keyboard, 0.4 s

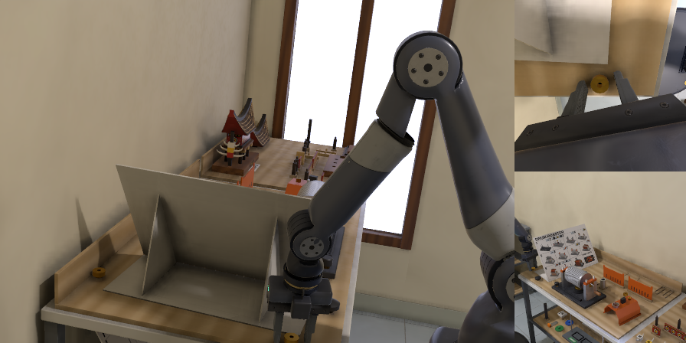R 122 605 987, -1 99 17, 100 0 5, 46. Base. Camera 634, 3 28 96, 100 -9 0

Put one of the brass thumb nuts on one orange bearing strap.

> x29
